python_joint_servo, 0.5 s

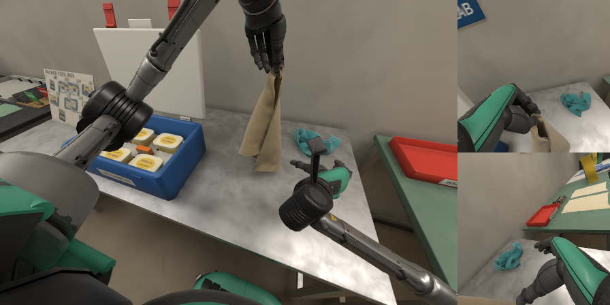R joints 42 31 -67 131 -23 -114 149, 463 -94 1001, 84 23 -50, 26 -97 0, 96, tips 15 -12 123, 21 106 124, 4 106 125, -13 107 122, -28 104 102. L joints 87 28 -46 103 50 -102 74, 545 59 1220, 16 -33 -93, -96 -25 -8, 0, tips 8 -39 124, 20 -51 126, 2 -54 127, -13 -48 122, -27 -49 110. Torso joints 276. Base. Head 20 40. Camera 119 29 1333, 66 26 -71, 34 -94 -3
right.servo_j([0.736, 0.544, -1.164, 2.286, -0.399, -1.996, 2.594])
right.gripper.move(0.096)
right.move_thumb(0.015, -0.012, 0.123)
right.move_index(0.021, 0.106, 0.124)
right.move_middle(0.004, 0.106, 0.125)
right.move_ring(-0.013, 0.107, 0.122)
right.move_little(-0.028, 0.104, 0.102)
left.servo_j([1.510, 0.484, -0.805, 1.792, 0.865, -1.780, 1.286])
left.gripper.move(0.000)
left.move_thumb(0.008, -0.039, 0.124)
left.move_index(0.020, -0.051, 0.126)
left.move_middle(0.002, -0.054, 0.127)
left.move_ring(-0.013, -0.048, 0.122)
left.move_little(-0.027, -0.049, 0.110)
torso.move(0.276)
base.move(0.000, 0.000, 0.000)
head.move(0.351, 0.697)

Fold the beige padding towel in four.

right.servo_j([0.738, 0.544, -1.162, 2.289, -0.397, -1.998, 2.591])
left.servo_j([1.663, 0.388, -0.957, 1.658, 0.861, -1.903, 1.594])
left.move_thumb(0.018, -0.068, 0.111)
left.move_index(0.019, -0.033, 0.118)
left.move_middle(0.004, -0.042, 0.121)
left.move_ring(-0.013, -0.047, 0.122)
torso.move(0.275)
